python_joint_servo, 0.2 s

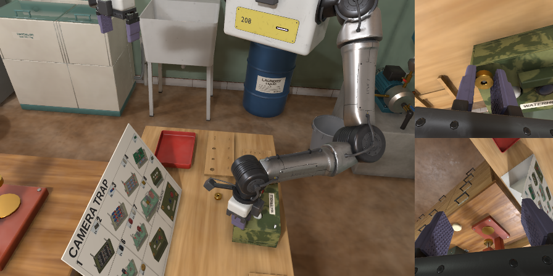R joints 68 59 -48 124 94 -115 62, 409 -300 472, 0 0 -100, 0 100 0, 94. L joints 31 26 -47 87 40 -92 129, 501 186 93, 0 0 -100, -100 0 0, 24. Torso joints 505. Base. Camera 1013 372 803, -67 -40 -63, -55 84 4
right.servo_j([1.195, 1.035, -0.841, 2.172, 1.641, -2.009, 1.082])
right.gripper.move(0.094)
left.servo_j([0.542, 0.454, -0.820, 1.521, 0.690, -1.608, 2.257])
left.gripper.move(0.024)
torso.move(0.505)
base.move(0.000, 0.000, 0.000)

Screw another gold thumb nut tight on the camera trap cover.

left.servo_j([0.546, 0.458, -0.829, 1.521, 0.696, -1.604, 2.228])
left.gripper.move(0.000)
